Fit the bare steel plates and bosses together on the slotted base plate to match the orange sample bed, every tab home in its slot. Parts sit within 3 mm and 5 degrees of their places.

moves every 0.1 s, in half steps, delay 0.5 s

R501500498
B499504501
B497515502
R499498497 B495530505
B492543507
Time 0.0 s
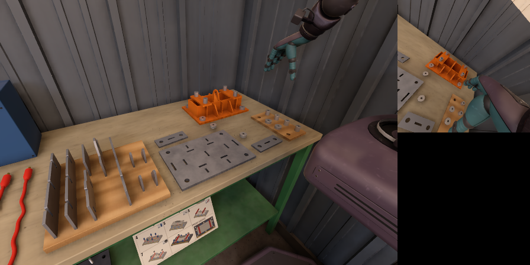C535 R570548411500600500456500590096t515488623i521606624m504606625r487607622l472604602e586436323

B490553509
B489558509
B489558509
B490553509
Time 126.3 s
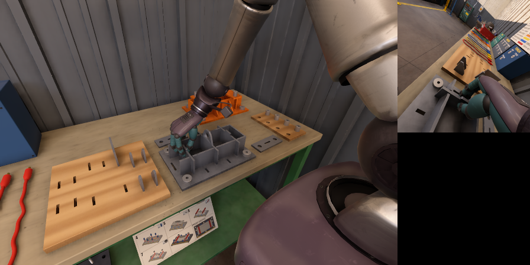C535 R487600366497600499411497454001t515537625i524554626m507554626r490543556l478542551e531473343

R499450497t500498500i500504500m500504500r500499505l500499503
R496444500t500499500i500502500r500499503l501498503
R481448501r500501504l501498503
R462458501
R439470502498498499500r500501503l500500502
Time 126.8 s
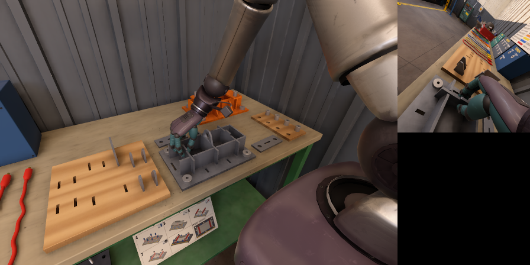C535 R487599366497600499411497454010t515533625i524558626m507559626r490543556l478542551e531473342

R419478504r500500502l500500501
R399486504501498498500l500500501
R384492505501498498500r500499501l500500501e447528499
R375496504501498498500r500499501l500501501e441536503
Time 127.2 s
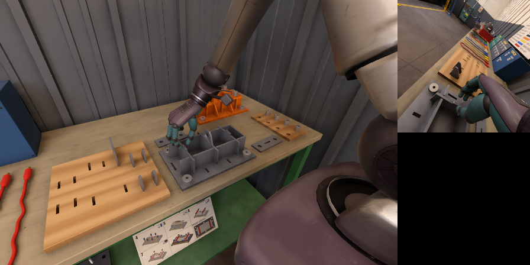C535 R485590366497600499411497454018t515530625i524563625m507563626r490541562l479539556e532467337

R374500506501498498500
R374502506503498499500
R375504504503498499500
R384504505503498499500
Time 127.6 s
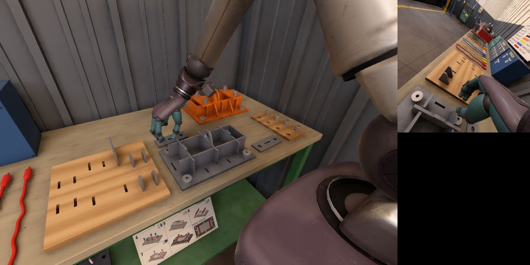C535 R472586366498600499412497454018t515530624i524563625m507563626r490541565l479538558e525468334

R396502504
R422502503500498500500
R446500501
R474500501
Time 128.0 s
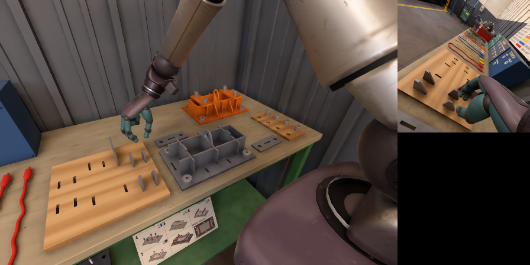C535 R449586368499600499412499452018t515530624i524563625m507563626r490540566l478539559e514475334

R490498501502500501500
hold
hold
hold
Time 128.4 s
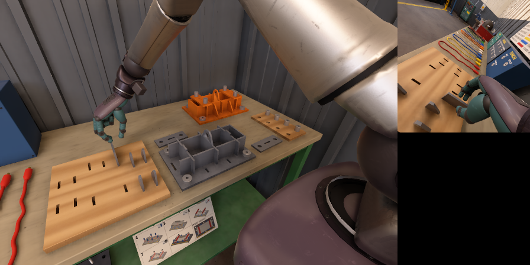C535 R430587368500600500413500451018t515530624i524563625m507563626r490540566l478539559e503485334

R503518499e501512510
R503538499t500504500i500496500m500497500e497524517
R504558500t500505499i499499500m500497499
R503564499t500503500i500497500m500497500
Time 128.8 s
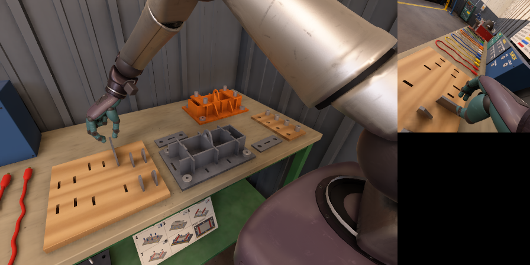C535 R426587369500600500413500451018t515530624i524563625m507563626r490540566l478539559e501487333

R503558499t500504499i499499500m500497499
R503544499t500503500i500496500m500496500
R504524500t500503500i500496500m500495500
Rt500503500i500496500m500496500
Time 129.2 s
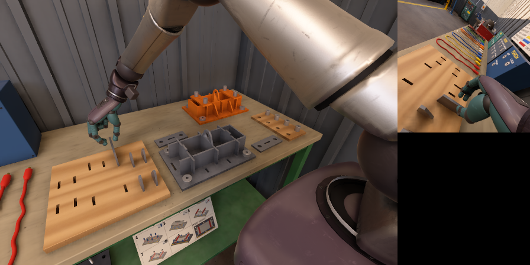C535 R426591369500600500413500451015t515532624i524562625m507562626r490540566l478539559e501489335

Rt500503500i500495500m500495500
R503500499t500499500i500495500m499500500
Ri500495500
Rt500504499i499499499m500497499
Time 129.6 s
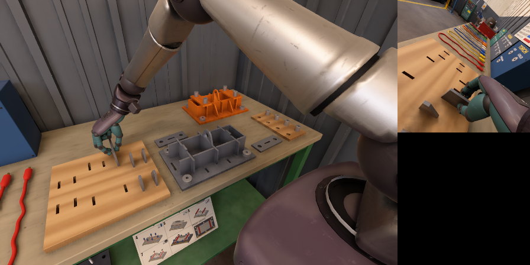C535 R426601369500600500413500451007t515536624i524559625m507557625r490540566l478539559e499495337

Rt501511497i499498498m500494498r500500498l501500498
R503496499t502516495i499496498m500493497r500500497
R503484499i499494498l501500497
R504466498t501513496m499493497r500500497
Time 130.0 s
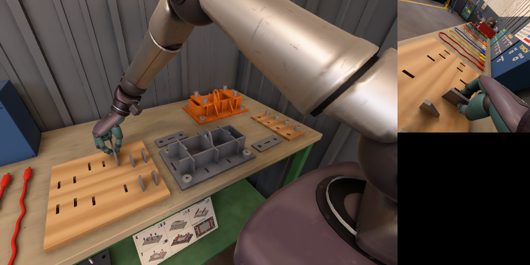C535 R426602369500600500413500451004t515535624i524554626m506555626r490540566l478539559e499496338

R506444497r500500497l501500498
R511428497m499492496r500500497l500500498
R519422495501500498500e521452484
R529426494499500497500r500500497l500500498
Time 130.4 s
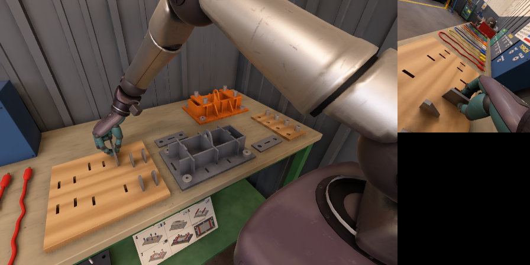C535 R426602369500600500413500451001t515538624i524555625m507554626r490540564l479539558e498496338

R540438491499500495500
R550448490499500495500l500501498
R564460486500500493500r499501498
R574470485500500493500
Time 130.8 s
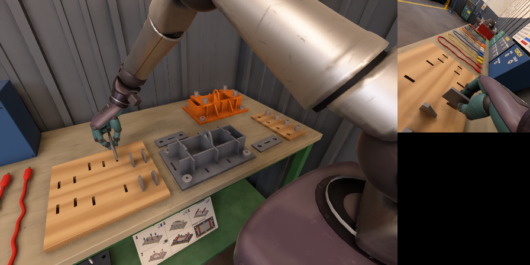C535 R427593369500600500413500451001t515538624i524554625m506554626r491540560l479539555e500490335

R584482482499500490500
R594492481497500489500r500502499l500501499
R606502476498500487500
R616510475498500487500
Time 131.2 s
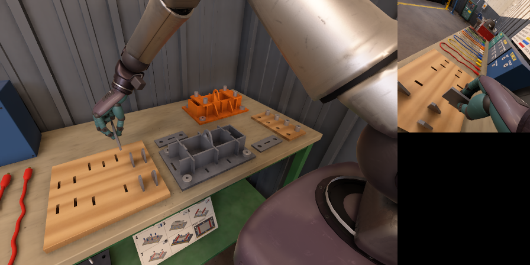C535 R434582367503600500413503451001t515538624i524554625m506554626r491540558l479540552e505481332

R613516475498500487500e536470493
R604522477498500487500
R576530484
R551538488499500495500
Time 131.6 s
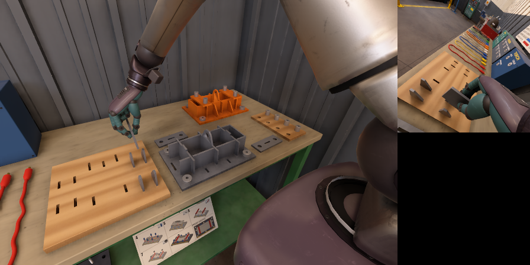C535 R449580364509600499413507451001t515538624i524554625m506554626r490542556l478541551e511473328

R526552494
R511560497
R504558498
R504546498
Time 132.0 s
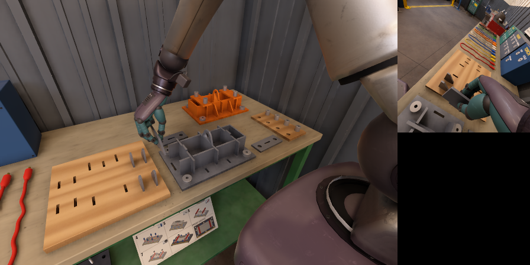C535 R469584360516599498414513451001t515538624i524554625m506554626r490542556l478541551e517467327

R503526499
hold
hold
R503496499
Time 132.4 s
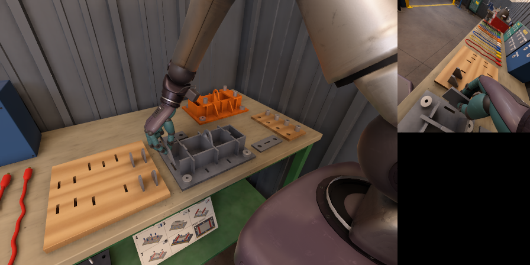C535 R473593359518598497414514451001t515538624i524555626m506554626r490542556l478541551e516470330

hold
R503498499501498498500
R504500500499496497500
R506504501500492496500
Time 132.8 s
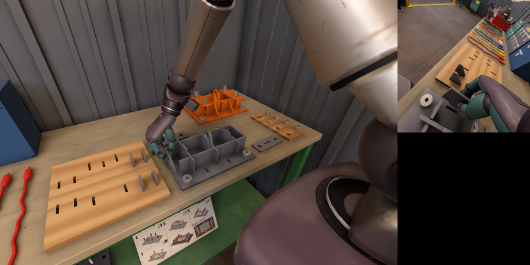C535 R473598359518598498414514451001t515538624i524555626m506554626r490542556l478541551e515473333

R508506502499492497500
R510508503
R510508503
R508508502
R504506500
R501504498
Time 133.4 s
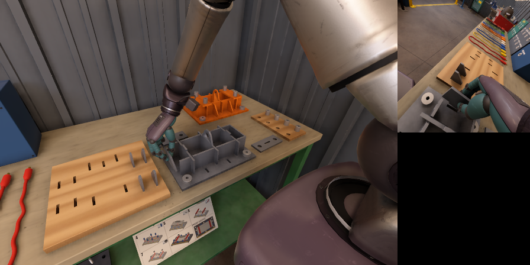C535 R474599359520598498416516448001t515538624i524555626m506554626r490542556l478541551e514474333

R498500496
R496498495499500502500
R496498495497500505500
R498498496495500509500
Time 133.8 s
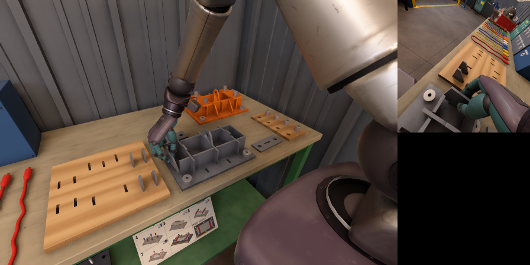C535 R475601360520598498417516447001t515538624i524555626m506554626r490542556l478541551e513475334

R502498501493500512500e524508526
R509498505490502517500
R511498509490502522500
R515498511490502522500
